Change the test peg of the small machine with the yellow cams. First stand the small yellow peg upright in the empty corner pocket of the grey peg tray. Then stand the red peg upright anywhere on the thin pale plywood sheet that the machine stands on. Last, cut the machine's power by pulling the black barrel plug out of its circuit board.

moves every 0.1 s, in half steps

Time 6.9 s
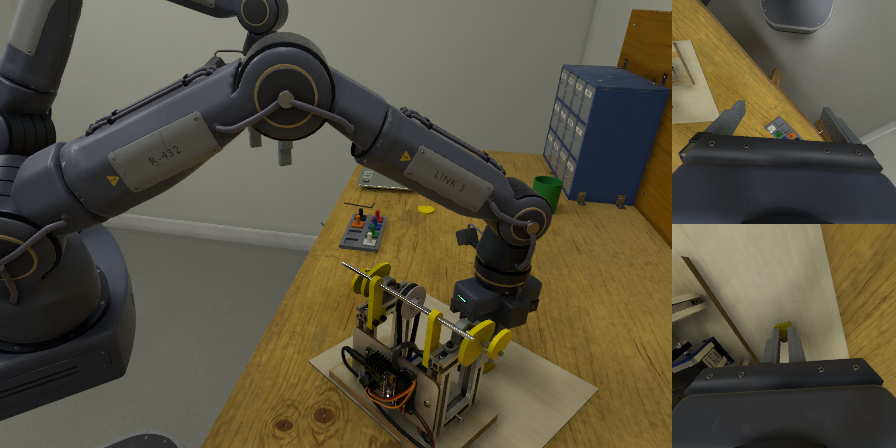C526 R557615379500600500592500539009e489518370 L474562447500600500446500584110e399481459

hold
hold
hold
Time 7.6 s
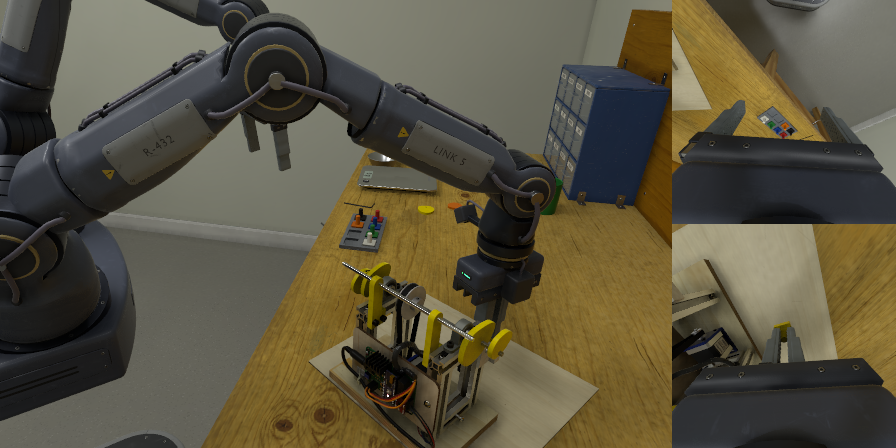C526 R557604382500600501589500546009e487514370 L472567454513599511442499582105e394478459

R461442571500476500500 L485534554522490471500
R451474588497476500500 L486532552522490471460
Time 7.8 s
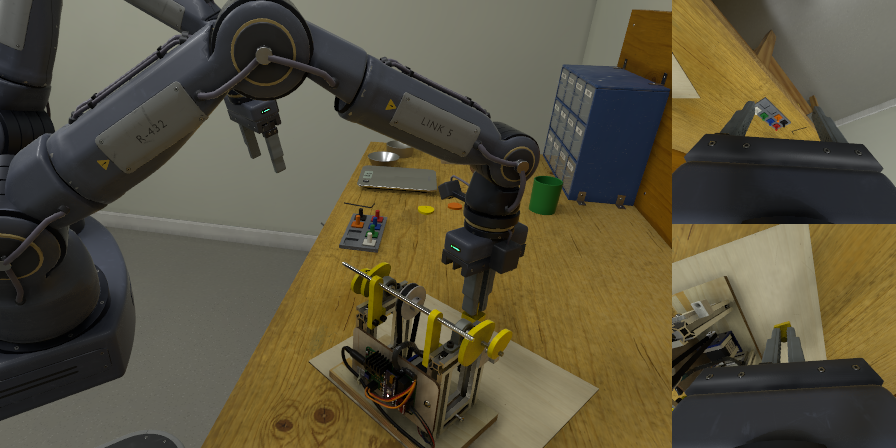C526 R553599390500600500584500554009e484508372 L471570460522596519439498579076e390476458

R445494606499476502500 L484532551522492471460
R443496608500478500500 L483532550523492473463
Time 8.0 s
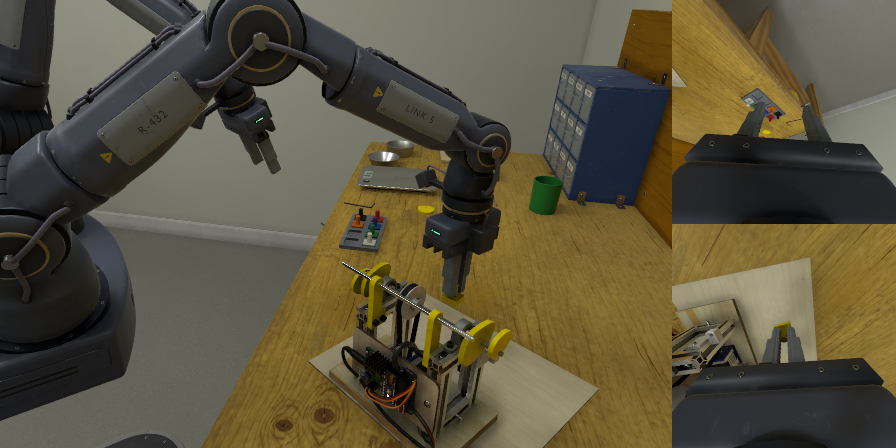C526 R547599401500600500580500561009e481506377 L469574465531591527437499577047e388475456

R445496609500478500500e483488540 L484532551523490473500
R449492604501478498500 L487530550522490471500
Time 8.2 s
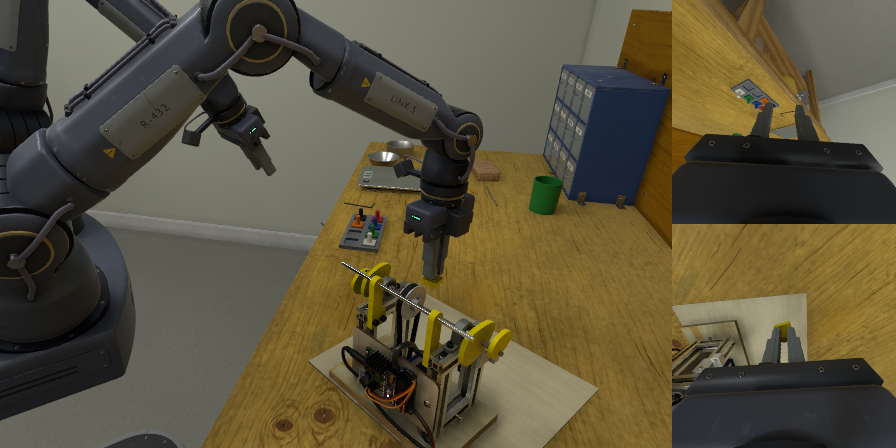C526 R542599412500600500575500567009e479504381 L468577470538586535434499575032e387475451

R447494603502478501500 L487526543519492474500
R442498607502476501500 L486520535516494479500
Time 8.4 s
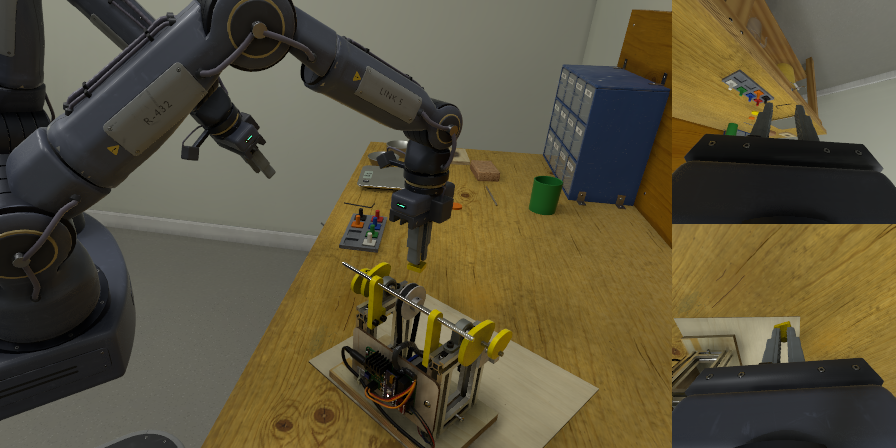C526 R536598422499600500569500573009e477503385 L467580474544579542432500573032e388475443

R441500608500476500500 L490510520510496487500
R445500606500478500500 L496502509
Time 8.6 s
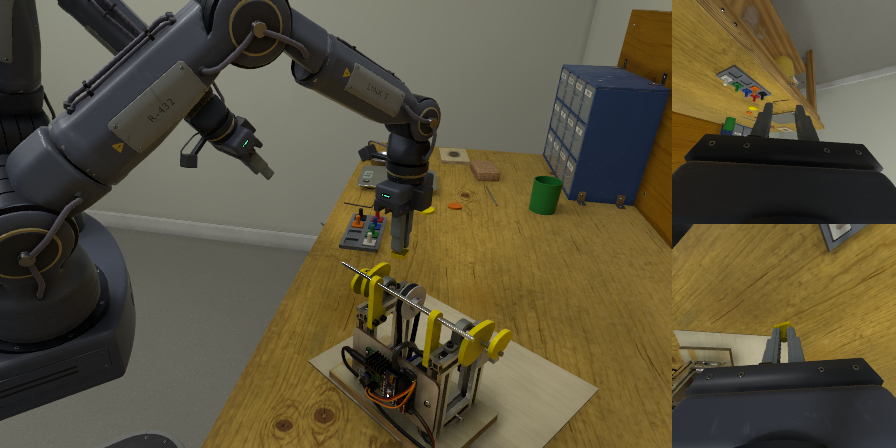C526 R531599433500600500563500578009e475503390 L466581476547577544431500572032e389477434

R447498610500478500500
R451498608500478500500
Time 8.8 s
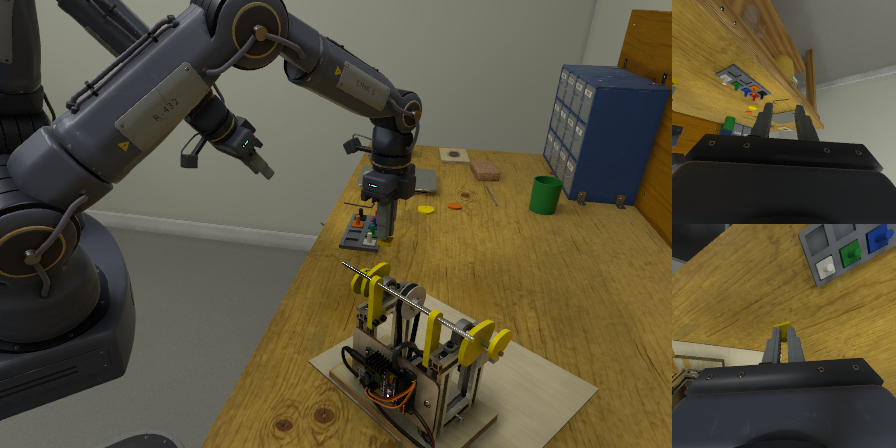C526 R525599445499600500556500583009e474505396 L466581476547577544431500572032e390477434

R453498605501478498500
R453500605501478498500
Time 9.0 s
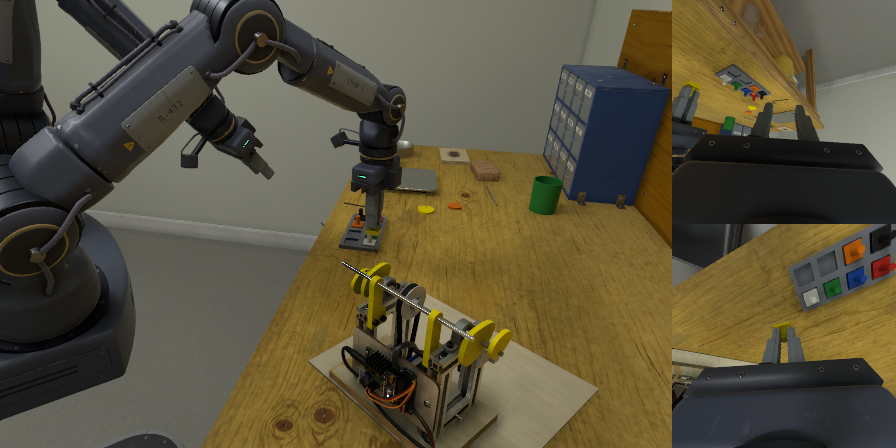C526 R521599456500600500549500587009e472507402 L466581476547577544431500572032e390477434

R451506601501480498500
R449518594500482500500
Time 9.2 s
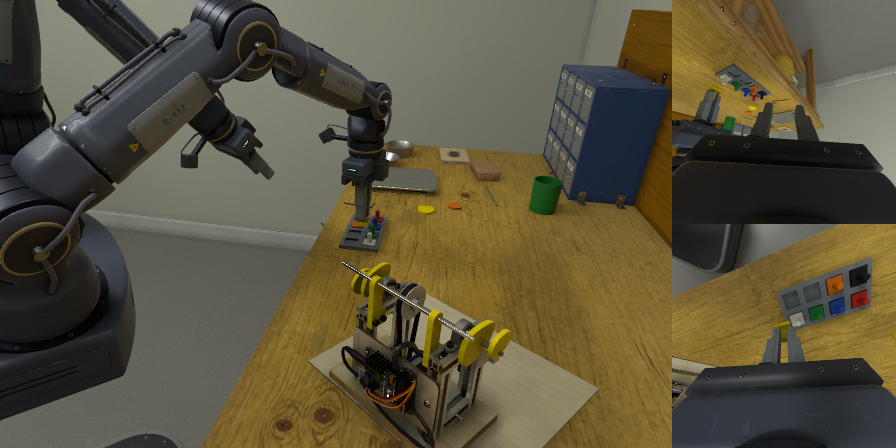C526 R516600466500600500543500590009e470510409 L466581476547577544431500572032e390477434

R463530559
R482536524
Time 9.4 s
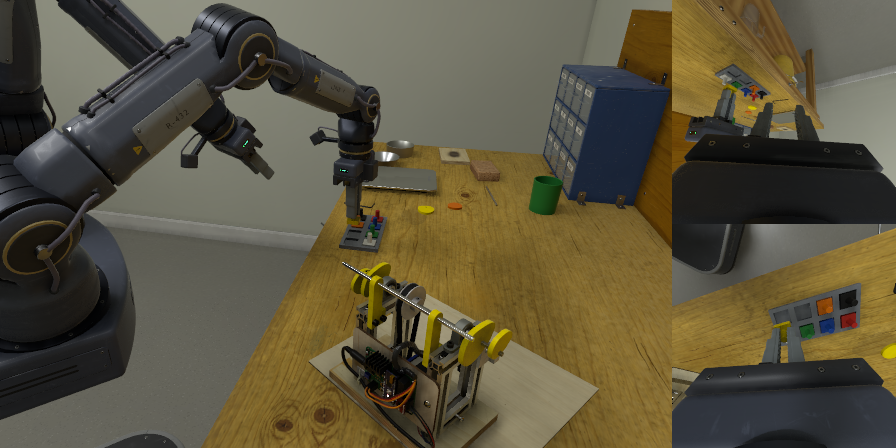C526 R512603472500600499540501591009e468514414 L466581476547577544431500572032e390477434

R494526501
R498512496
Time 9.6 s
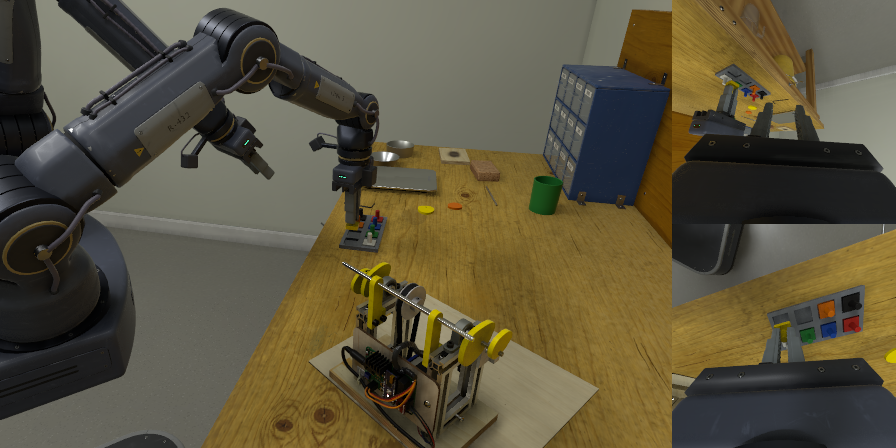C526 R512606472500600500541500591009e469515415 L466581476547577544431500572032e390477434

R496502495
hold
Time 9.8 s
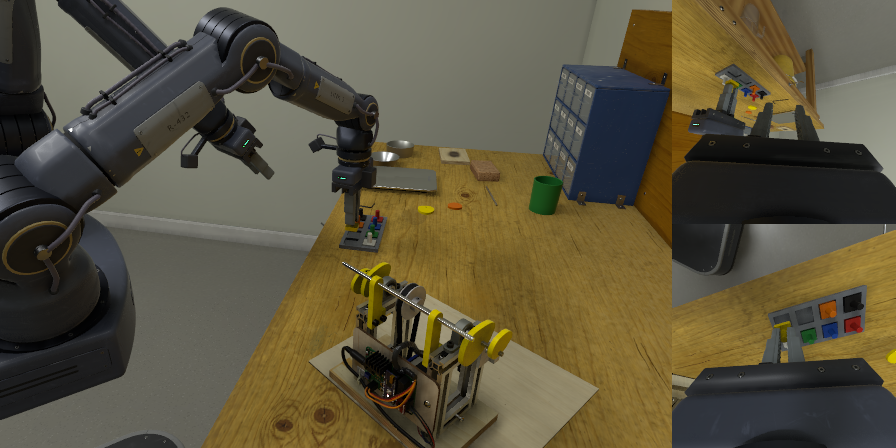C526 R512606471500600500541500591009e469515414 L466581476547577544431500572032e390477434

hold
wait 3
L497498498
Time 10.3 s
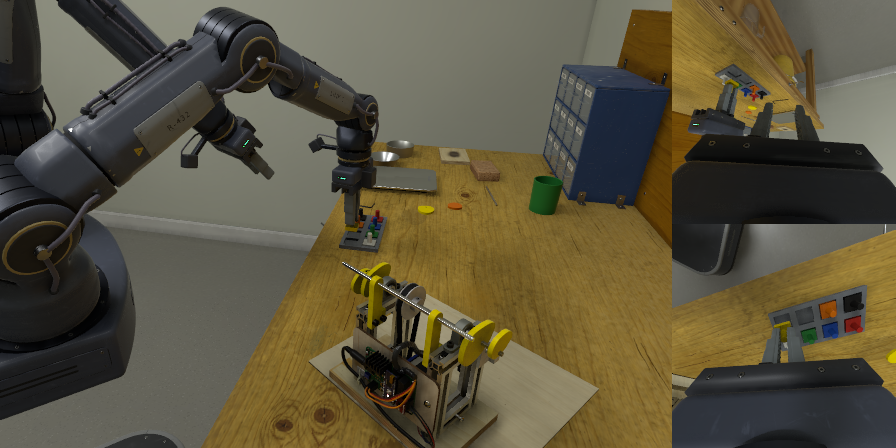C526 R512606471500600500541500591009e469515414 L466581476547577544431500572032e390477434

R500500497
L496496499
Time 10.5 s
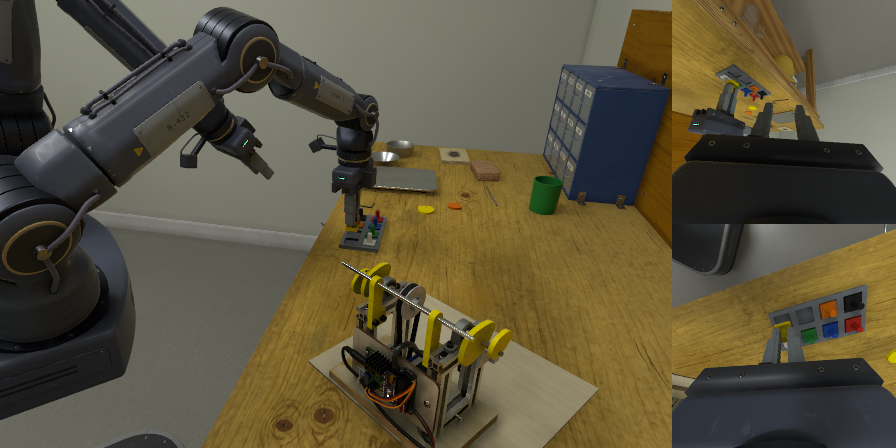C526 R512606471500600500541500591009e469515414 L466581476547577544431500572032e389477434

R500498497
hold
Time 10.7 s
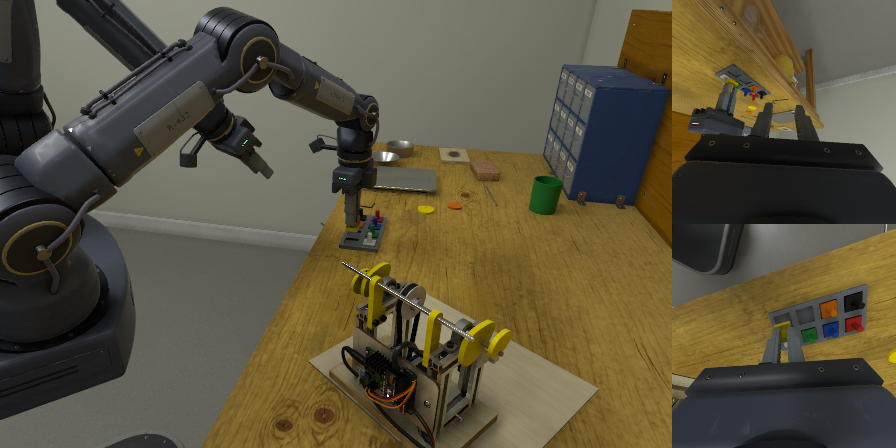C526 R512606471500600500541500591009e469515414 L466581476547577544431500572032e389477434

L498500499
R498500499501500498500
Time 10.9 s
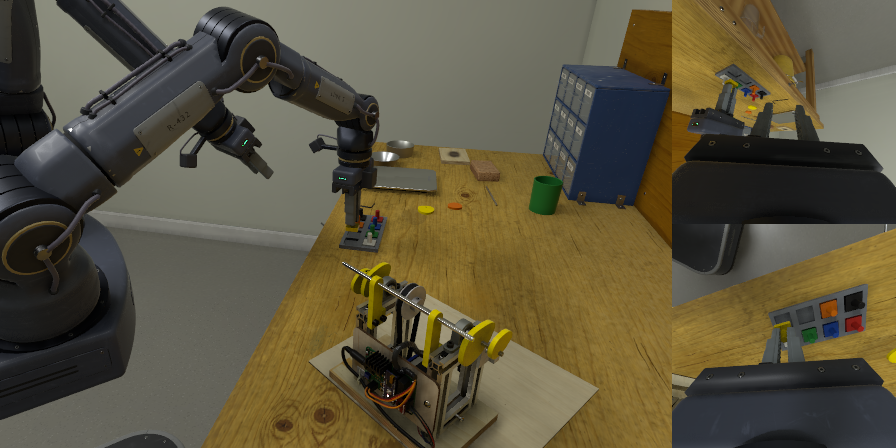C526 R512606471500600500541500591009e469515414 L466581476547577544431500572032e389477434

R498506499506498492500
R498514499510498483500
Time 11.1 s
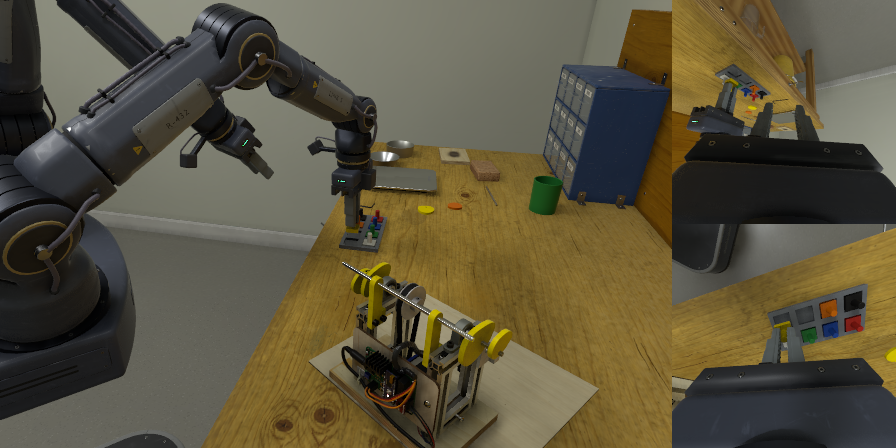C526 R512607471504600503540496592009e468513414 L466581476547577544431500572032e389477434

R496520499515498476500
R493522500517498475500
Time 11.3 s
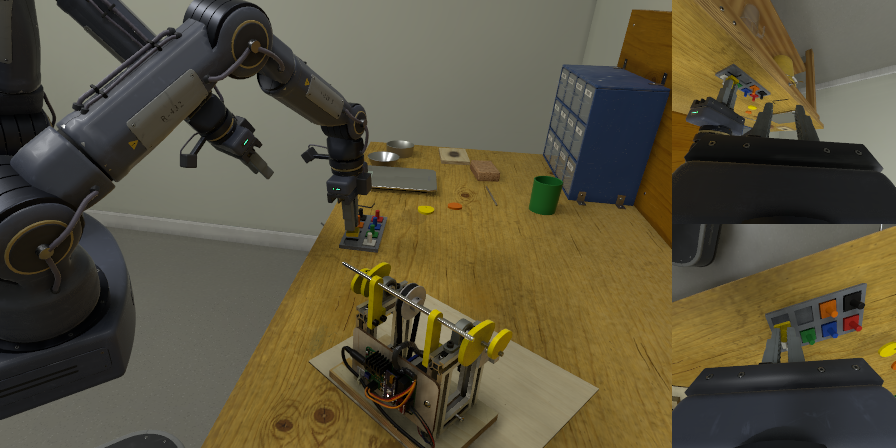C526 R512610471512599508539488591009e466510413 L466581476547577544431500572032e389477434

R493520500510500483500
R496516499
